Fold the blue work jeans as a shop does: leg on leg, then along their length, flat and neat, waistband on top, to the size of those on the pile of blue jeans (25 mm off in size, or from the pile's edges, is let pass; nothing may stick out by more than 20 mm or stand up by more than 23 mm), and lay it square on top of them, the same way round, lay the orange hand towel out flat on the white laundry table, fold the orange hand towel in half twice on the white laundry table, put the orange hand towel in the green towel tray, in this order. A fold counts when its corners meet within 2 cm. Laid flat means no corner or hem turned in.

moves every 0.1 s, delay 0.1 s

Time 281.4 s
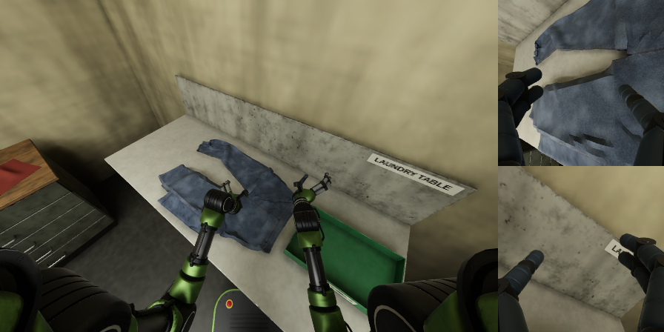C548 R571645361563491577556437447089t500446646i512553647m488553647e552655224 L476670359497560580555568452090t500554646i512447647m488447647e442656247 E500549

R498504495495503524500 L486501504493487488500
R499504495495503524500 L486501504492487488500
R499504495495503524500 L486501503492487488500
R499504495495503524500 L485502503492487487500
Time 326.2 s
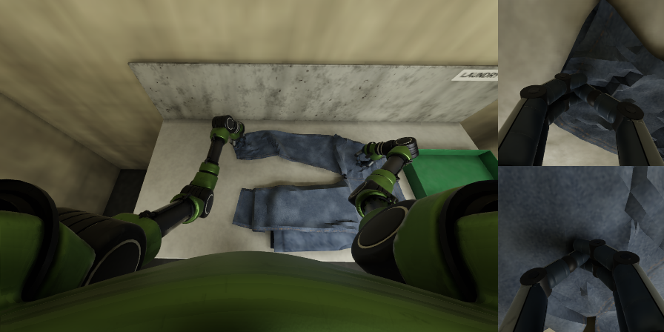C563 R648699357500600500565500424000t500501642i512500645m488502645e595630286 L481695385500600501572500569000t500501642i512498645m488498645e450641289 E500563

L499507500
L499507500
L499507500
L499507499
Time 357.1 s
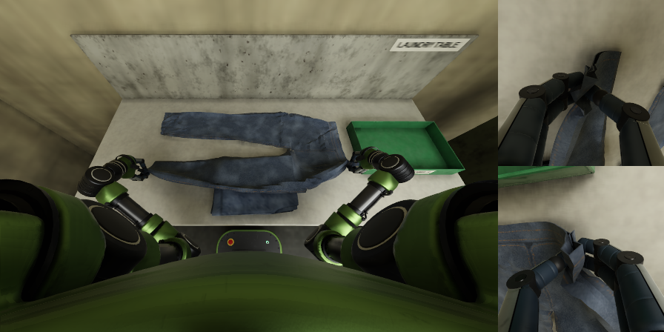C562 R618671339500598520498520402002t500486645i512504646m488505646e559651254 L380668329499597525505475597000t500509644i512495647m488495647e439652248 E500563

R500495502 L499493504502499500500
R500492504503500500500 L498489508504499500500
R500490506504500500500 L497485512505499500500
R500487508505500499500 L496480516507499499500
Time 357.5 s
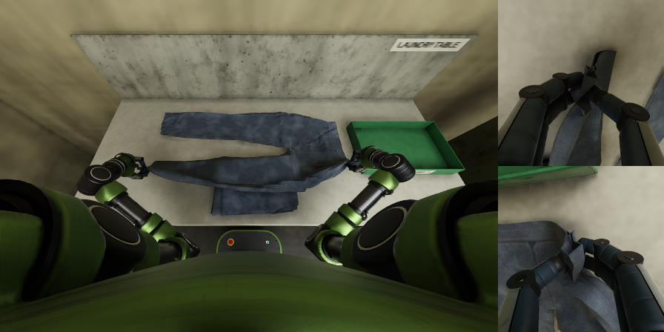C562 R618670340500598522499522402002t500486645i512504646m488505646e559651254 L380665331499596528504472596000t500509644i512495647m488495647e438652249 E500563

R500484510505500499500 L495476519508499499500
R500482511506499500500 L495473520508499499500
R500482512506499500500 L495472521508499499500
R501482512507500500500 L495473521509499499500
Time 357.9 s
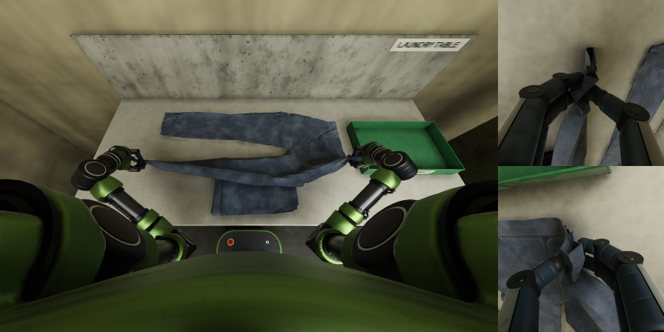C562 R618665343500596528499528404002t500485645i512504646m488504646e560651255 L378658338500594535503465594000t500509644i512495647m488495647e435652252 E500563

R500482512507500500500 L495474521509499500500
R500483511506500500500 L495477519508499500500
R500485509505500500500 L496480516507499500500
R500488507504500500500 L497484512506499499500
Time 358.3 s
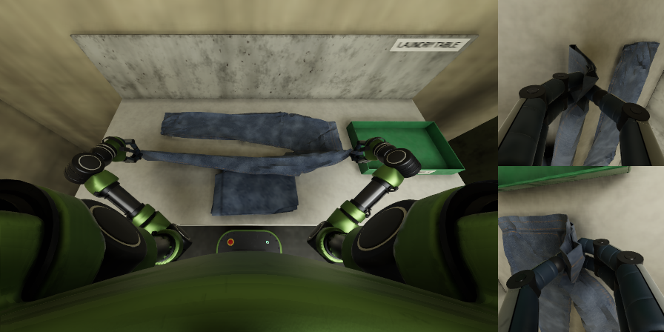C563 R618659347500594534499534406002t500485645i512504646m488504646e562651256 L377650345499590544502456590000t500509644i512495647m488495647e431651256 E500563

R500491505 L498488508
R500494502502500500500 L498492504
hold
L499498500501500500500
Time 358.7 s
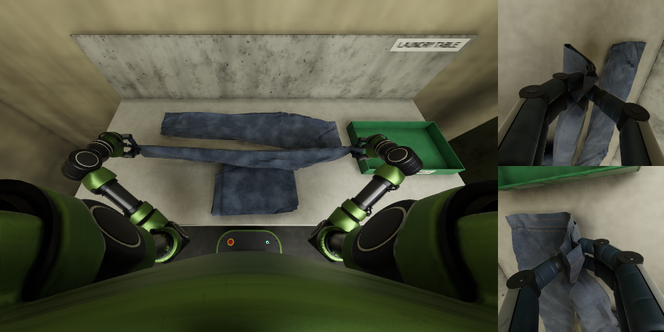C563 R618657349500593537500537407002t500485645i512504646m488504646e563650257 L377646348500588547501453588000t500509644i512495647m488495647e429651258 E500563

hold
hold
hold
hold
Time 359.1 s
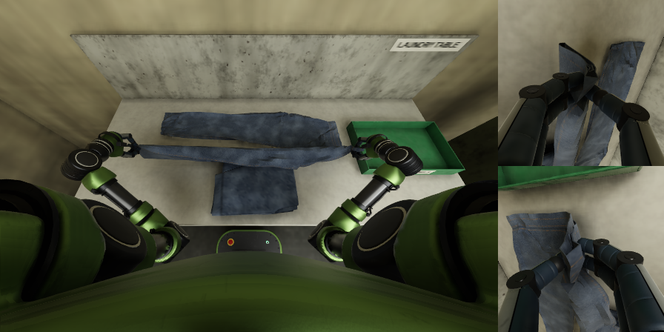C563 R618657349500593537500537407002t500485645i512504646m488504646e563650257 L376646348500588548501452588000t500509644i512495647m488495647e429651258 E500563

hold
hold
hold
hold
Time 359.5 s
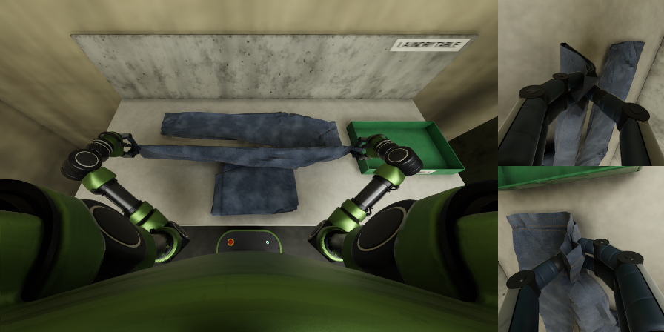C563 R618657349500593537500537407002t500485645i512504646m488504646e562650257 L376646348500588548501452588000t500509644i512495647m488495647e429651258 E500563

R501498499499500500500 L498499502499500500500
R501496500498500500500 L497498505497500500500
R502494502496500500500 L494498511494500500500
R502493503495501500500 L493497515493500501500
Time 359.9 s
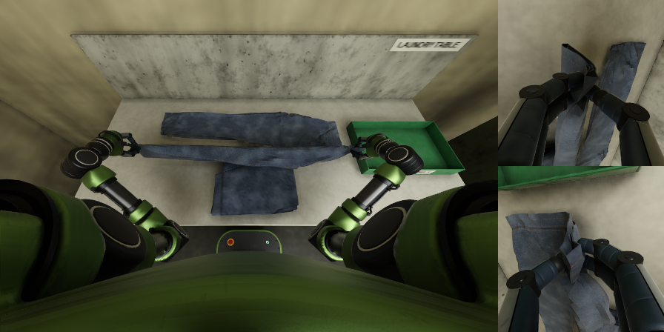C562 R618656349500593536500536407002t500485645i512504646m488504646e563650258 L376646350500589546501454589000t500509645i512495647m488495647e428650259 E500563

R502493503495501500500 L493498515493499501500
R501494502496501500500 L494497512494499501500
L496498506
L498498502498500500500
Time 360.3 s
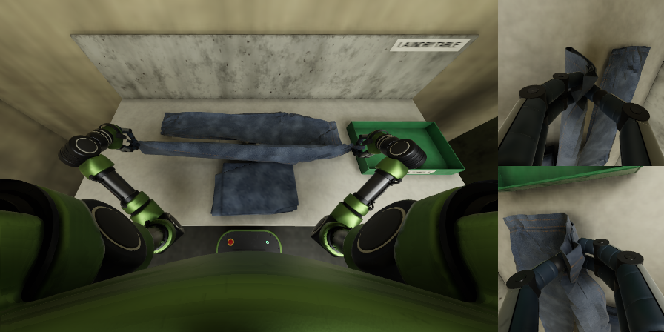C563 R619654350500595531499531405002t500485645i512504646m488504646e565650261 L374646354499592539501461592000t500509645i512495647m488495647e423649264 E500563

hold
hold
hold
hold
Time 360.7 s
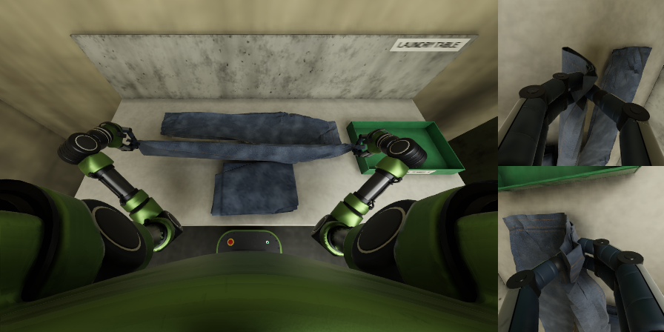C563 R618654350500595531499531405002t500485645i512504646m488504646e566649261 L374646354499593538501462593000t500509644i512495647m488495647e422648266 E500563

B502500500
B511500500
B524500500
R502501502 B537500500
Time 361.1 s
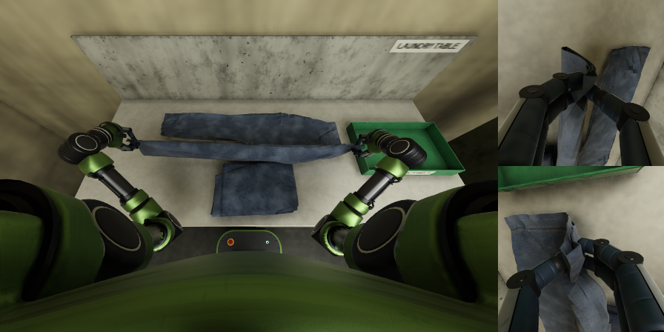C562 R619654351500595531499531405002t500485645i512504646m488504646e566649262 L374645355499592538501462592000t500509645i512495647m488495647e422648267 E500563

B546500500
B550500500
B549500499
B542500499
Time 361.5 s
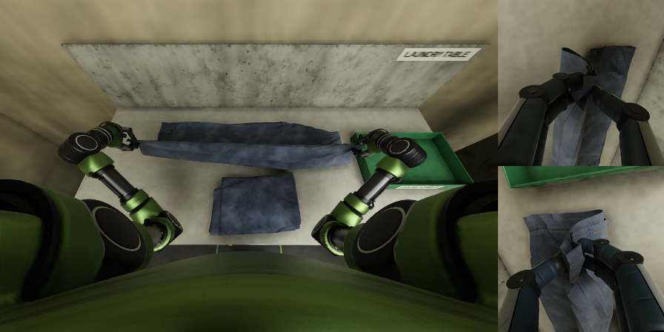C563 R619655350500595530499530405002t500485645i512504646m488504646e566649258 L374646354499593538501462593000t500509645i512495647m488495647e422648263 E500563

B532500500
B518500500
hold
hold
